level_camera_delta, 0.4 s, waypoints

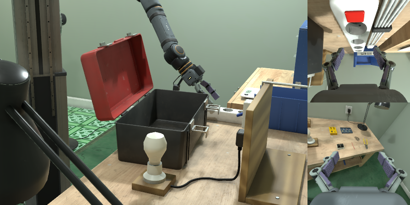R -398 235 948, 55 40 -74, -70 -26 -66, 106. L 237 467 1556, 66 70 -28, 39 0 92, 84. Camera 541, 1 30 96, 100 -2 0

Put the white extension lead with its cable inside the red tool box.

R500500500500500500500 L500535500500501500500
